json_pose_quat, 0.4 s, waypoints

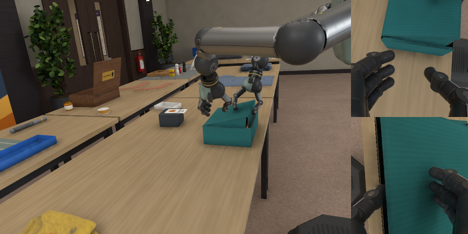R 469 -9 128, 25 44 -87, 96 -1 27, 61, tips 0 -43 145, 23 36 147, 0 36 147, -23 44 147. L 545 215 193, 4 -57 -82, -100 -7 0, 43, tips 0 31 145, 23 -30 147, 0 -30 147, -23 -30 146. Base. Camera 297 1179 480, 38 -88 -30, -92 -37 -9
{"right": {"position": [0.469, -0.009, 0.128], "rotation": [0.062, -0.665, -0.701, -0.252], "gripper": 0.061, "thumb": [0.000, -0.043, 0.145], "index": [0.023, 0.036, 0.147], "middle": [0.000, 0.036, 0.147], "ring": [-0.023, 0.044, 0.147]}, "left": {"position": [0.545, 0.215, 0.193], "rotation": [0.205, 0.698, -0.649, 0.220], "gripper": 0.043, "thumb": [0.000, 0.031, 0.145], "index": [0.023, -0.030, 0.147], "middle": [0.000, -0.030, 0.147], "ring": [-0.023, -0.030, 0.146]}, "base": [0.000, 0.000, 0.000]}

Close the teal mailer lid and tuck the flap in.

{"right": {"position": [0.468, -0.008, 0.121], "rotation": [0.123, -0.686, -0.691, -0.192], "gripper": 0.047, "thumb": [0.000, -0.035, 0.144], "ring": [-0.023, 0.036, 0.147]}, "left": {"rotation": [0.206, 0.699, -0.649, 0.220], "thumb": [0.000, 0.032, 0.145], "middle": [0.000, -0.030, 0.146]}}
